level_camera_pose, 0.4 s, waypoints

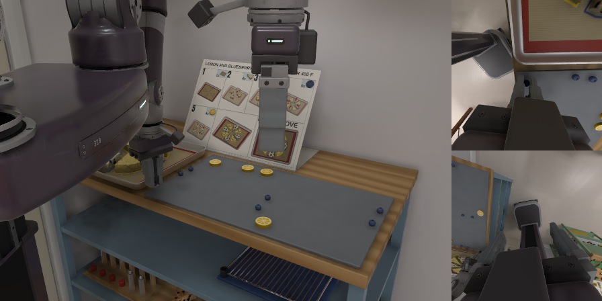R 56 156 467, 0 100 0, -11 0 -99, 94. L -185 441 900, 0 100 -1, 71 1 70, 14. Base. Camera 480, 0 37 93, 100 1 0
R514539367500600500489500401094 L454610475500600499571501570014 B500500500

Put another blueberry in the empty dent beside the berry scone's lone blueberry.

L454604475500600499571501570011
